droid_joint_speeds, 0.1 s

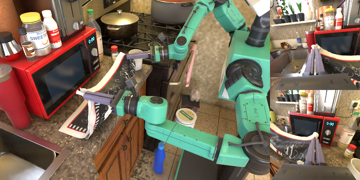R joints 139 0 -122 106 -145 57 125, 540 115 181, 93 35 -14, 36 -93 0, 2. L joints -64 70 57 113 -22 -11 -78, 539 445 202, 100 8 -3, 8 -100 0, 4. Torso joints 709. Camera 202 842 622, 31 -72 -62, -92 -39 0

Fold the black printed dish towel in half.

[-0.04, -0.01, 0.00, -0.01, 0.02, -0.01, -0.02, 1.00, 0.75, -0.14, -0.69, -0.16, -0.56, 0.14, 0.24, 0.93, -0.002]
